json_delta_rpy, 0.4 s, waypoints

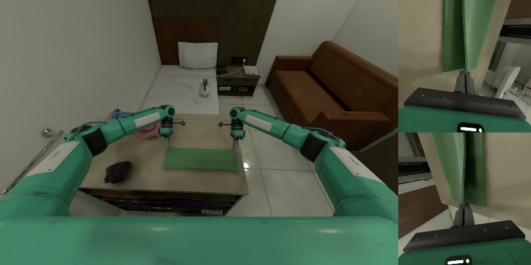R 544 -206 856, -64 3 -77, 77 -4 -64, 3. L 560 184 857, -64 3 -77, -76 4 64, 3. Base. Head 0 50. Camera 134 0 1505, 64 0 -77, 0 -100 0

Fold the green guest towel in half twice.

{"right": {"position": {"x": 12.0, "y": -2.0, "z": -22.0}, "rotation": {"roll": 0.1, "pitch": 5.0, "yaw": -0.1}, "grip": 0.00}, "left": {"position": {"x": 12.0, "y": -2.0, "z": -24.0}, "rotation": {"roll": 0.3, "pitch": 4.7, "yaw": 0.1}, "grip": 0.00}, "base": {"forward": -0.1, "left": -0.2, "turn_left": 0.0}, "head": {"pan": 0.0, "tilt": -0.3}}
